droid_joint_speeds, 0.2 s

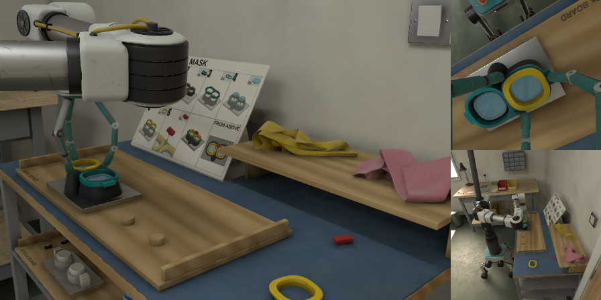R joints 94 28 -80 128 93 -98 68, 449 9 73, 0 0 -100, 85 53 0, 78, tips 0 -45 199, 39 23 199, -40 23 200. Torso joints 259. Base. Camera 89 -921 380, 60 75 -28, 78 -63 1

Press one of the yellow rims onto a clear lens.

[0.04, -0.01, 0.04, 0.00, 0.07, -0.03, 0.02, 0.55, 0.000, 0.000, 0.000, 0.000, 0.000, 0.000, 0.000, 0.000, 0.000, 0.000, 0.000, 0.000, 0.00]
